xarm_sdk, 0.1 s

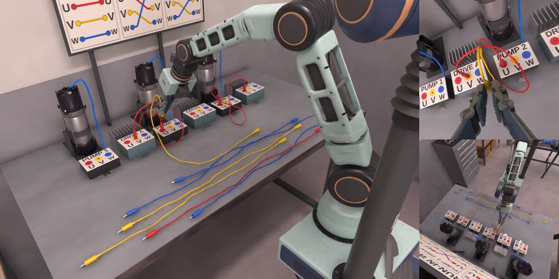R 658 117 183, 54 10 -84, -7 -99 -16, 11. Base. Camera -204 596 715, 65 -51 -56, -63 -77 -4
arm.set_servo_cartesian([657.9, 116.9, 183.0, -169.5, -31.6, -9.4])
arm.set_gripper_position(66)
base.move(0.0, 0.0, 0.0)

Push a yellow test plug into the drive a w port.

arm.set_servo_cartesian([705.2, 153.3, 171.8, -175.6, -38.8, 0.4])
arm.set_gripper_position(1)
base.move(0.0, 0.2, 0.0)
